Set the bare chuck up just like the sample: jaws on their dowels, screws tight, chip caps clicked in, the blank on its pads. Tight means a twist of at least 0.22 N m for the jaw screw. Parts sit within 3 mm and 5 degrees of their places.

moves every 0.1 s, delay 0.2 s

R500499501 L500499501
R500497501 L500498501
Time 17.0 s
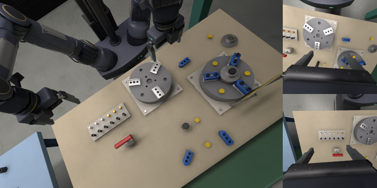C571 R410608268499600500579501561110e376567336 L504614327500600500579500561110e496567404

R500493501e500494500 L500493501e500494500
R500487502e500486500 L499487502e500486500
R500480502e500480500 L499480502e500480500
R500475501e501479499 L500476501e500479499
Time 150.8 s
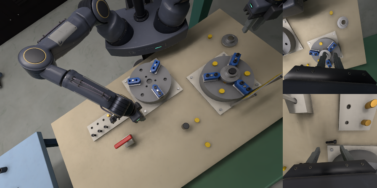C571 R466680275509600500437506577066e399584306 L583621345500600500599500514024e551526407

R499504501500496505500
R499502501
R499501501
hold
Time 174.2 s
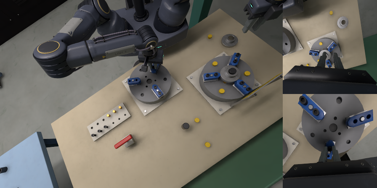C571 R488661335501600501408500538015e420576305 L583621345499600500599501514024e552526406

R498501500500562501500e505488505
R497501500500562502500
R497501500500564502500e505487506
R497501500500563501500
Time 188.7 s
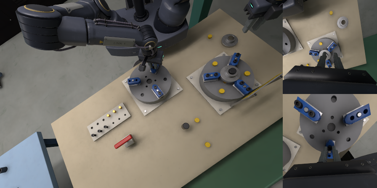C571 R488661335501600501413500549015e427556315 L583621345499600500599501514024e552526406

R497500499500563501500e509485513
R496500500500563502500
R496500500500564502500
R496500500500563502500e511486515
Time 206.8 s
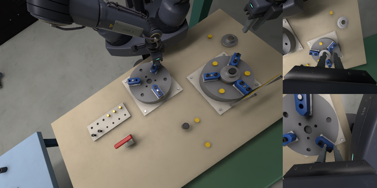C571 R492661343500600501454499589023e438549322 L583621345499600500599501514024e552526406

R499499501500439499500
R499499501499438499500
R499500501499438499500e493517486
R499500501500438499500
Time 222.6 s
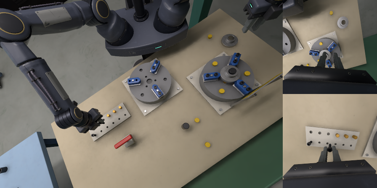C571 R419664266500600500558500582015e391559323 L583621345500600500599500514024e552526406

R527487532500452499500
R527487532500452499500
R526487531500452500500
R526488531500453500500
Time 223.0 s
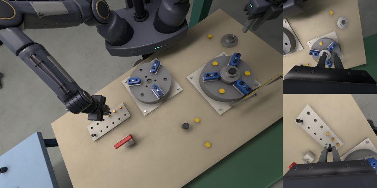C571 R430659279501600500490500599015e389554328 L583621345500600500599500514024e552526406

R526488532500453499500
R526487532500452499500e497496506
R526487532500451500500e498498503
R525487532499452500500
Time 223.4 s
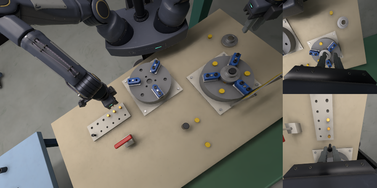C571 R441654292501600500429500570015e389551331 L583621345500600500599500514024e552526406

R526488532500452499500
R526488532500452499500
R526488532500451500500
R526487532500452500500
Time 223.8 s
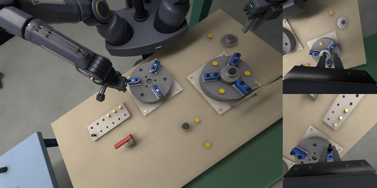C571 R452649305500600500400500507015e390550331 L583621345500600500599500514024e552526406

R524493530500453500500e507508488
R521503526500455500500
R514512518501465499500
R506516509501480499500
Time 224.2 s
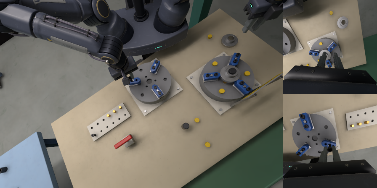C571 R462647317500600500418500443015e393552327 L583621345500600500599501514024e552526406

R501513503500493499500
R500507502
hold
hold
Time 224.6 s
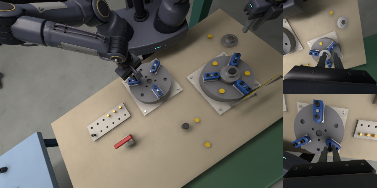C571 R464652319500600500430501429015e395556323 L583621345500600500599500514024e552526406

R499499500
hold
R498500500
R498502500
R499504501
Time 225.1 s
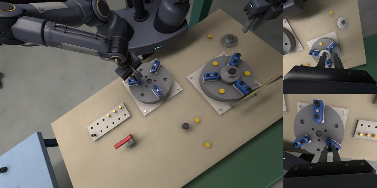C571 R464652319501600500430501429015e395556323 L583621345500600500599501514024e552526406

R499505501
R499505501
R499505501
R500505501
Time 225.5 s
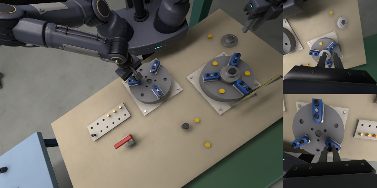C571 R464654319501600500430501429015e395557322 L583621345500600500599501514024e552526406

R500505501
R500505500
R499505500
R499505501
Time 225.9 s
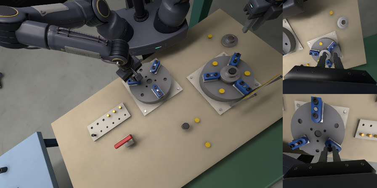C571 R464656319501600500430501429015e396559320 L583621345500600500599501514024e552526406

R499505501
R500505501
R500505501
R500505501
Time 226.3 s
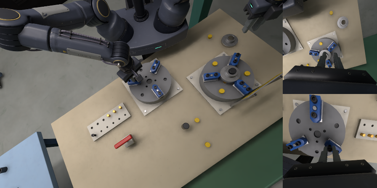C571 R464659319501600500430501429015e396560319 L583621345500600500599501514024e552526406

R499505501
R499505501
R498504500
hold
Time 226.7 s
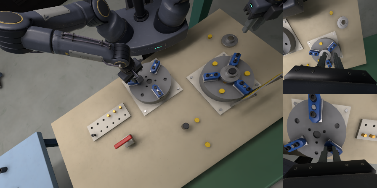C571 R464661319501600500430501429016e397561318 L583621345499600500599501514024e552526407

R498503500500500501500
R499500500
R499500500500500500500
hold
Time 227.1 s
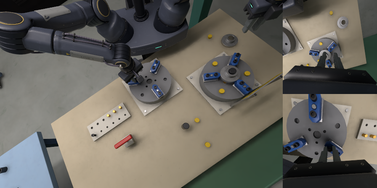C571 R464661319500600501430501429015e397561318 L583621345499600500599501514024e552526406

hold
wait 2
R498500500499525501500
R498500500500550501500
R498500500500561501500
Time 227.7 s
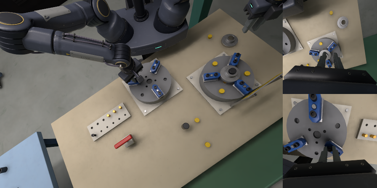C571 R464661319500600500422501438015e398560318 L583621345500600500599501514024e552526406

R498500500500563501500e509487506
R498499500500562501500
R499499500500563501500
R499499500500563501500
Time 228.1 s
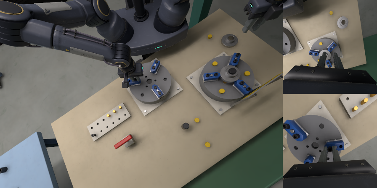C571 R464661319501600500402501521015e402555321 L583621345500600500599501514024e552526406

R499499499500563501500e512488506
R499499499500562501500
R499499499500562501500
R499499499500562501500
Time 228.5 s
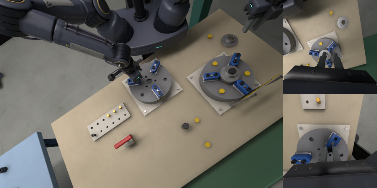C571 R464661319501600500456500590015e407549324 L583621345500600500599500514024e552526406

R499499499500563501500e513489508
R499499499500563501500
R499499499500562501500
R499499499500563500500
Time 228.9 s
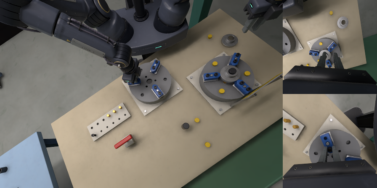C571 R464661319500600500531500595015e411545326 L583621345499600500599501514024e552526406

R499499499499562500500
R499499499499563501500e514491510
R499499499500562501500
R499499499500563500500
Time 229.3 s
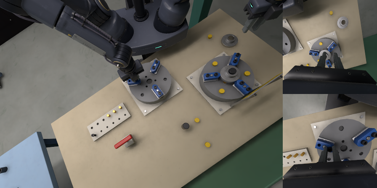C571 R464662319500600500597500526015e419540331 L583621345500600500599501514024e552526406

R499499499499562501500
R499499499500562501500
R499499499500563501500
R499499499499562500500
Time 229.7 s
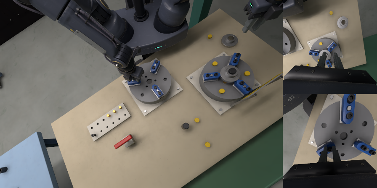C571 R464662319500600501580501440015e426537335 L583621345500600500599501514024e552526406

R499499499499564501500e518493511
R499499499500564501500
R499499499500559500510
R499499499499539500508e518496511
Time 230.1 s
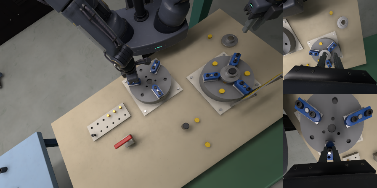C571 R464662319500600501503501400015e433534339 L583621345500600500599501514024e552526406

R499499499499517500500
hold
R498499500500501500500
R499499501
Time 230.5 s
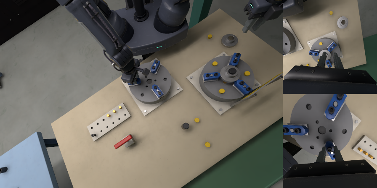C571 R464662319500600500467500405023e437533342 L583621345499600500599501514024e552526406

hold
hold
hold
R499500501500475500500
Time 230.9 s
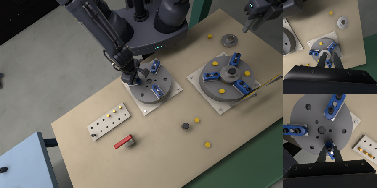C571 R464661319500600500467500406023e437533342 L583621345499600500599501514024e552526406

R499499501500450500500
R499499500500440500500
R499499501499438499500
R499500501500438499500
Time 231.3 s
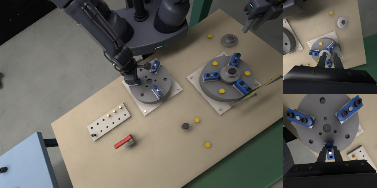C571 R464661318500600500523501403023e433534339 L583621345499600500599501514024e552526406

R499500501500438500500
R499499501500438500500
R500499501500438499500
R499499501500439499500e481509489
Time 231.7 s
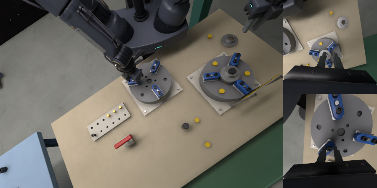C571 R464661318499600500585501447023e428536336 L583621345499600500599501514024e552526406

R499500501500438499500
R499500501500438500500
R500500501499437500500
R500499501499438499500
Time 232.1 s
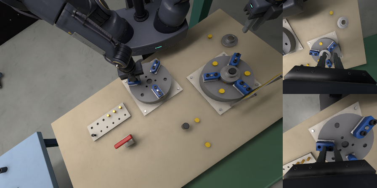C571 R464661319500600500595500532023e420539332 L583621345499600500599501514024e552526406

R499499501500438499500e482512490
R499499501500437500500
R499500500500439500500
R500500501500439500500
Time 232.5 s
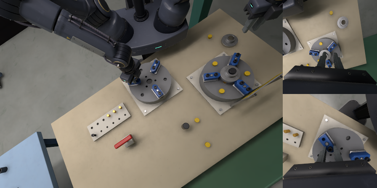C571 R464661319500600500533500594023e413543328 L583621345499600500599501514024e552526406

R499500501500438499500
R499499501499439499500
R499499501499439499500e486514492
R500499501500438500500
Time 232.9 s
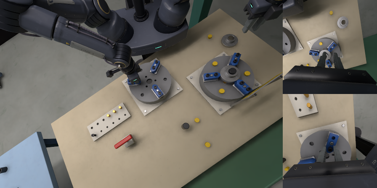C571 R464661318500600500438500579023e407549324 L583621345499600500599501514024e552526406

R500500501500437500500
R499500500500438499500
R499500501500437499500
R499499501499439499500e489515493
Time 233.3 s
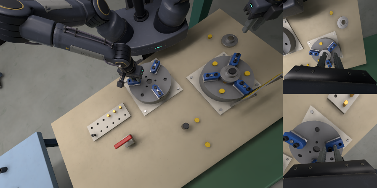C571 R464661319500600500400500501023e402555321 L583621345499600500599501514024e552526406

R500499501500442499476
R499500501500461500500
R499500501500483500500
hold
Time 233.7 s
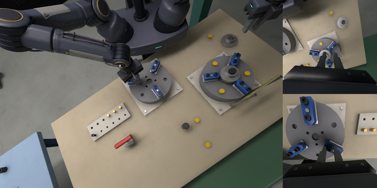C571 R464661318500600501427500432023e398560318 L583621345500600500599501514024e552526406

hold
hold
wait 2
R498499499499525501500
R498499499499550501500
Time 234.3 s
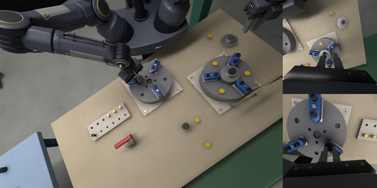C571 R464661319500600501430501428015e398560318 L583621345499600500599501514024e552526406

R499499499500561501500e509487507
R499499499500564501500
R499499499500563501500
R499499499499564501500e512486507
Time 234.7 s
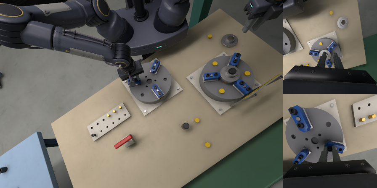C571 R464661319500600501401501486015e401555321 L583621345499600500599501514024e552526406

R499499499499564501500
R499499499500563501500
R499499499500563501500
R499499499500563501500
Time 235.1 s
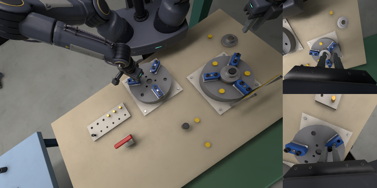C571 R464661319501600500420500561015e405551323 L583621345500600500599500514024e552526406

R499499499500565501500e513488508
R499499499500564501500
R499499499500564501500
R499499499499563501500
